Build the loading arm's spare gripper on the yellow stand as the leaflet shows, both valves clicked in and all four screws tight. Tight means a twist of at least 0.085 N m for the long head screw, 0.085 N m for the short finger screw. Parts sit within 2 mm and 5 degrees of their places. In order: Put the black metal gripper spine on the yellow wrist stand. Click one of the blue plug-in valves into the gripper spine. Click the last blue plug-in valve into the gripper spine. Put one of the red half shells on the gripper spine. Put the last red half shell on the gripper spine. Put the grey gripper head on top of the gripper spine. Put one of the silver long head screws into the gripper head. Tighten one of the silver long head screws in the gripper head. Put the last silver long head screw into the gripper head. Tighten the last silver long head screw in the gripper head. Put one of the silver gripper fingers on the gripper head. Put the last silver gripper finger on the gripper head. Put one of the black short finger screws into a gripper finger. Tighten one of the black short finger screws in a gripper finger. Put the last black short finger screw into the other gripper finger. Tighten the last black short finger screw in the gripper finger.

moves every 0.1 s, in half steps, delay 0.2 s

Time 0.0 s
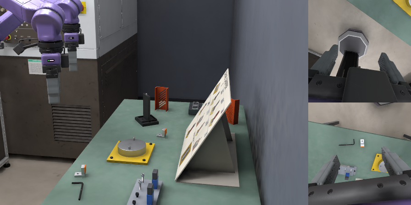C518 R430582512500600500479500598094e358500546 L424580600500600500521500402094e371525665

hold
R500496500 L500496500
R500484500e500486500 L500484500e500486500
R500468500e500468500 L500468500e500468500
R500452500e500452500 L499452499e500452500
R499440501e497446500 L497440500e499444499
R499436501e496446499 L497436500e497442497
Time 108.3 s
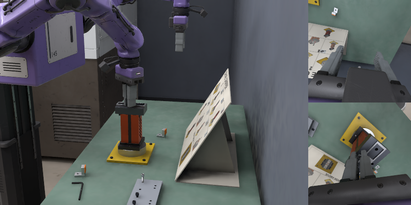C518 R480601551500600500436500577010e449505485 L526568629500600500516500599071e467514688

R499500499500508500500
R499500499500542500500
R499500499500582500500
R499500499500612500500
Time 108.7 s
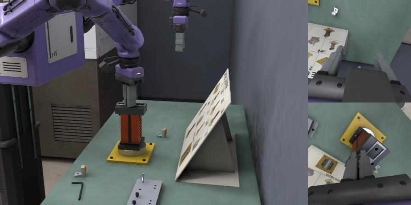C518 R481601551500600500438500579008e449505485 L526568629500600500516500599071e467514688

R500500500500624500500
R500500500500626500500
R500500500500626500500e500496506
R500500500500624500500
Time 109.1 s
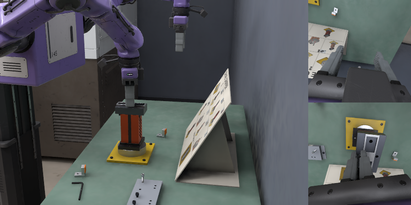C518 R481601551500600500498500600008e449505485 L526568629500600500516500599071e467514688

R499500501500626500500
R499500501500626500500
R499500501500626500500
R499500501500626500500e499496504
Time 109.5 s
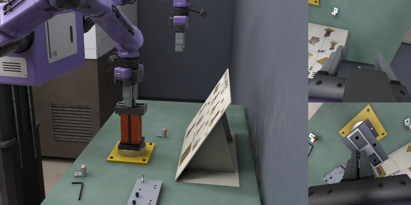C518 R480601551500600500568500574008e449504485 L526568629500600500516500599071e467514688

R499500501500626500500
R500500500500626500500
R500500500500624500500
R501500501500624500500e499494504
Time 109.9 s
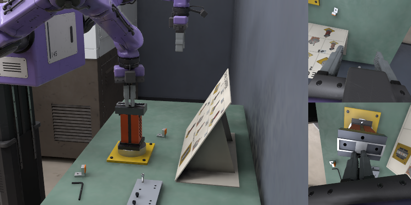C518 R480601551500600500600500507008e449504486 L526568629500600500516500599071e467514688

R501500501500626500500
R501500501500626500500
R501500501500626500500
R501500501500626500500
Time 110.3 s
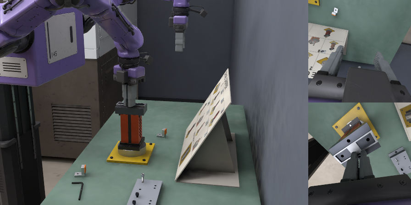C518 R480601551500600500577500436008e449503486 L526568629500600500516500599071e467514688

R501500501500626500500e497490506
R501500501499626499500
R500500500499624499500
R500500500500626500500
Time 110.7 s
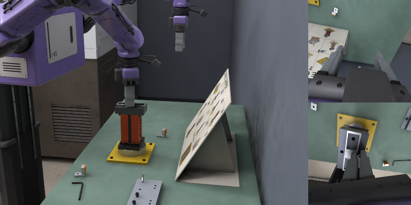C518 R480601551499600500512500401008e449503487 L526568629500600500516500599071e467514688

R500500500500626500500
R500500500500626500500
R500500500500618500500e499490510
R500500500500584500500
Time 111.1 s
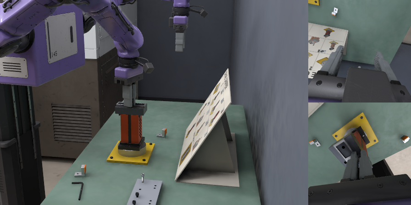C518 R480601551500600500440500420008e448501488 L526568629500600500516500599071e467514688

R500500500500544500508
hold
hold
hold
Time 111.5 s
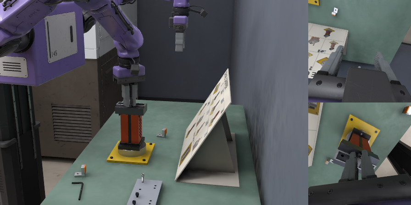C518 R480601551500600500411500455016e448500489 L526568629500600500516500599071e467514688

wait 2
R500500500500456500500
R500498500500414500500
R500498500500382500500
R500498500500376500500
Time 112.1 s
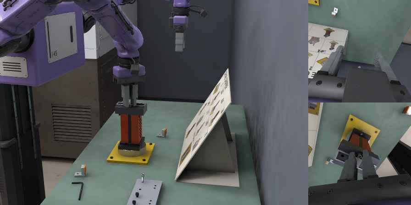C518 R480601551500600500413500451016e448500489 L526568629500600500516500599071e467514688

R500498500500374500500
R500500500500374500500
R500500500500374500500e500502497
R500500500500374500500
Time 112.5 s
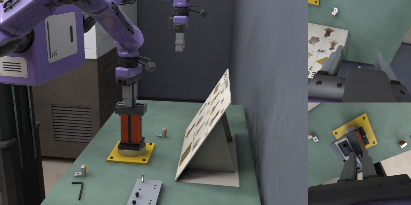C518 R480601551500600500467500405016e449502487 L526568629500600500516500599071e467514688

R500500500500374500500
R500500500500374500500
R500500500501374499500
R499500499501374499500
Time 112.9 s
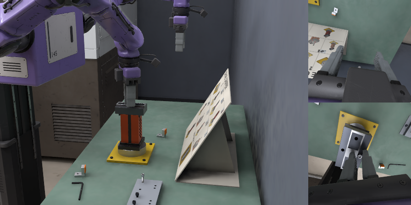C518 R480601551500600500542500409016e449502487 L526568629500600500516500599071e467514688

R499500499500374500500
R499500499500374500500e500500500
R500500500500374500500
R500500500500374500500
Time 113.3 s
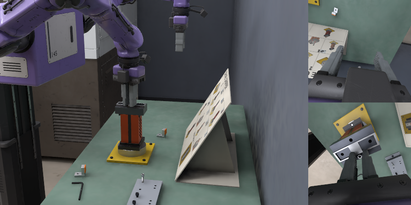C518 R480601551500600500593500463016e449504486 L526568629500600500516500599071e467514688

R500500500500372500500
R501500499500372500500
R500500500500374500500
R500502500500374500500
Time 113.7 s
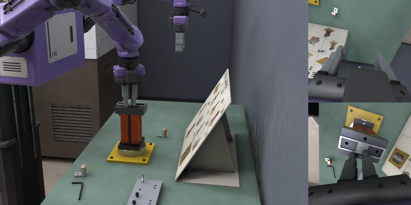C518 R480601551500600500592500538016e449504485 L526568629500600500516500599071e467514688

R500502500500374500500
R500504500500380500500e500500503
R500502500500416500500
R500502500500456500497
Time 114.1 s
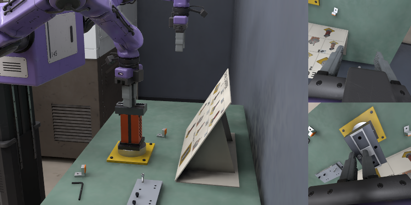C518 R480601551500600500540500592016e449505485 L526568629500600500516500599071e467514688

hold
R499502499499498501497
hold
R499502499500502500497
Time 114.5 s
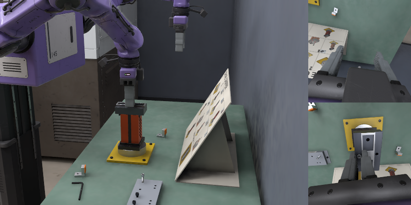C518 R481601551500600500504500600013e449505485 L526568629500600500516500599071e467514688

hold
R500502500500508500500
R500502500499546501500
R499502499499588501500
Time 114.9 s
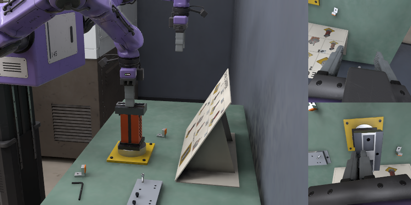C518 R481601551500600500504500600008e449505485 L526568629500600500516500599071e467514688

R500502500500620500500
R500502500500632500500
R500502500500634500500
R500502500500634500500e499494504
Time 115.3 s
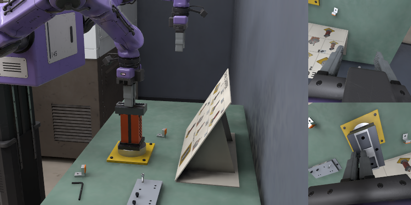C518 R480601551500600500543500590008e449505485 L526568629500600500516500599071e467514688

R500502500500634500500
R500502500500634500500
R500502500500634500500
R500502500500634500500
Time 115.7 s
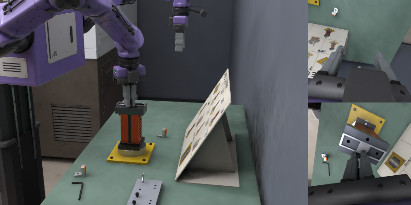C518 R480601551500600500595500531008e449504486 L526568629500600500516500599071e467514688

R500502500500634500500
R500502500500634500500e499492507
R500502500500634500500
R500502500499634501500
